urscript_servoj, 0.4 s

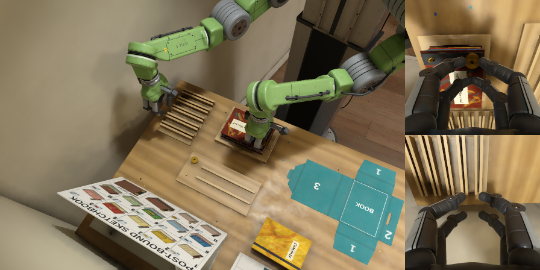R joints 14 -14 80 41 129 137 103, 499 -298 122, 0 0 -100, 98 21 0, 20, tips 19 -18 146, 18 18 147, -18 18 146, -18 -18 146. L joints -31 -34 73 68 128 136 -10, 374 22 73, 0 0 -100, 98 17 0, 18, tips 19 16 145, 18 -18 146, -18 -5 145, -18 5 145. Torso joints 758. Base. Camera 780 252 1014, -28 -36 -89, -66 75 -9
servoj([0.2382, -0.2489, 1.4025, 0.7189, 2.2487, 2.3824, 1.7918]) # right
rq_move(216) # right
set_thumb([0.019, -0.018, 0.146]) # right
set_index([0.018, 0.018, 0.147]) # right
set_middle([-0.018, 0.018, 0.146]) # right
set_ring([-0.018, -0.018, 0.146]) # right
servoj([-0.5435, -0.6014, 1.2821, 1.1886, 2.2417, 2.3794, -0.1790]) # left
rq_move(219) # left
set_thumb([0.019, 0.016, 0.145]) # left
set_index([0.018, -0.018, 0.146]) # left
set_middle([-0.018, -0.005, 0.145]) # left
set_ring([-0.018, 0.005, 0.145]) # left
set_torso([0.758])
set_base([0.000, 0.000, 0.0000])

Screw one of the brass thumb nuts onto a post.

servoj([0.2385, -0.2513, 1.4043, 0.7202, 2.2483, 2.3830, 1.7911]) # right
set_middle([-0.018, 0.019, 0.146]) # right
set_ring([-0.018, -0.018, 0.147]) # right
servoj([-0.5584, -0.6893, 1.3745, 1.1549, 2.2785, 2.3269, -0.6765]) # left
rq_move(249) # left
set_thumb([0.018, 0.002, 0.139]) # left
set_index([0.019, 0.004, 0.137]) # left
set_middle([-0.018, 0.014, 0.134]) # left
set_ring([-0.018, -0.014, 0.134]) # left
set_base([0.000, 0.000, 0.0001])
